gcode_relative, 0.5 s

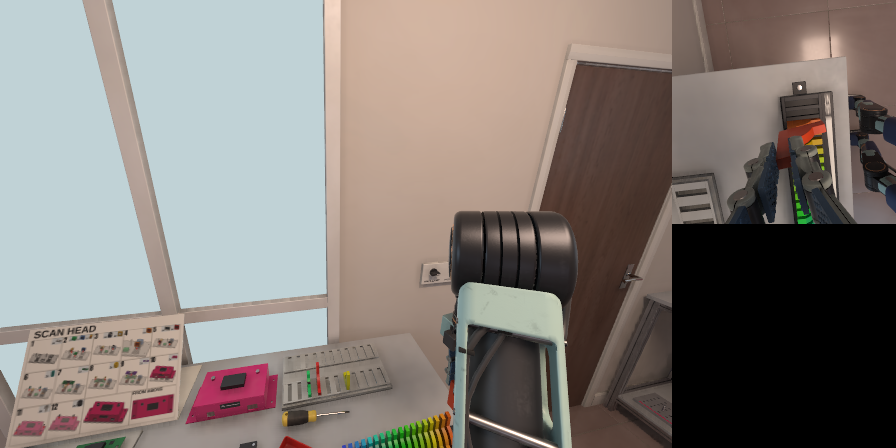R 401 -282 190, 0 0 -100, -99 -14 0, 13. Base. Camera 12 117 757, 94 -18 -28, -19 -98 0

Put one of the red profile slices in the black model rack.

G91 G1 X-9.5 Y-4.0 Z-64.1 A-0.1 B-0.1 C-7.9 S8.4
